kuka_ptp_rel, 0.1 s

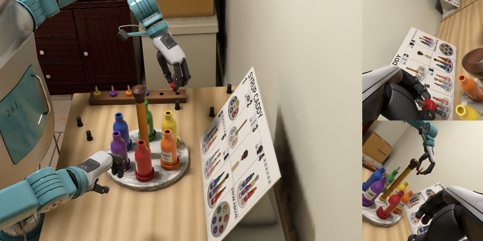R joints 78 71 -85 124 106 -25 -32, 422 -148 193, 16 37 -91, 38 83 41, 30, tips 15 24 124, 24 69 125, 6 69 125. L joints 108 60 -98 119 74 -56 33, 491 202 239, 5 2 -100, -85 53 -3, 16, tips 15 -32 123, 24 -64 125, 6 -63 124. Torso joints 326. Base. Camera 789 -874 1026, -20 74 -64, 97 23 -4

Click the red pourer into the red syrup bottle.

R: PTP_REL {A1 -0.06, A2 -0.01, A3 -0.04, A4 0.01, A5 -0.08, A6 0.07, A7 0.02}
L: PTP_REL {A1 -0.25, A2 -4.05, A3 0.52, A4 -0.12, A5 -2.95, A6 -2.96, A7 7.37}
L: GRIP(1.6)
